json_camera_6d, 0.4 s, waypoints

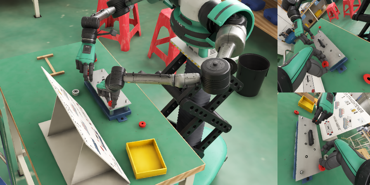R -209 -75 1638, -5 78 62, -11 61 -78, 26, tips 16 32 123, 24 73 126, 6 73 125, -10 40 66, -22 39 60. L -106 38 1504, -4 79 62, 38 58 -72, 18, tips 14 -29 124, 23 -61 125, 6 -63 125, -10 -41 57, -22 -41 52. Base. Camera 1053, 5 -78 -62
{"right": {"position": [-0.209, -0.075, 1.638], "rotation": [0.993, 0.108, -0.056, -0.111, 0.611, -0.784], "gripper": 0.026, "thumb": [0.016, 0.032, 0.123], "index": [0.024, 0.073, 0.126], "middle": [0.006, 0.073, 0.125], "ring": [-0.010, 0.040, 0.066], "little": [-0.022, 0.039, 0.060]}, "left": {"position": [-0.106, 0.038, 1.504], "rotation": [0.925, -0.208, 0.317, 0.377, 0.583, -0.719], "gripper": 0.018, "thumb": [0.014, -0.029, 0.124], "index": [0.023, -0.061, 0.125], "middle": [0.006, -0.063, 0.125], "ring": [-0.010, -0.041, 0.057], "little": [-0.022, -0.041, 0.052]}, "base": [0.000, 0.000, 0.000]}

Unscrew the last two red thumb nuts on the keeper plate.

{"right": {"position": [-0.221, -0.091, 1.659], "rotation": [0.992, 0.107, -0.059, -0.113, 0.614, -0.781], "gripper": 0.040, "thumb": [0.015, 0.017, 0.125], "index": [0.024, 0.073, 0.126], "middle": [0.006, 0.073, 0.125], "ring": [-0.010, 0.040, 0.066], "little": [-0.021, 0.039, 0.060]}, "left": {"position": [-0.108, 0.037, 1.502], "rotation": [0.442, -0.541, 0.716, 0.896, 0.308, -0.321], "gripper": 0.003, "thumb": [0.016, -0.047, 0.119], "index": [0.022, -0.052, 0.122], "middle": [0.005, -0.054, 0.122], "ring": [-0.010, -0.043, 0.056], "little": [-0.021, -0.041, 0.051]}, "base": [0.000, 0.000, 0.000]}
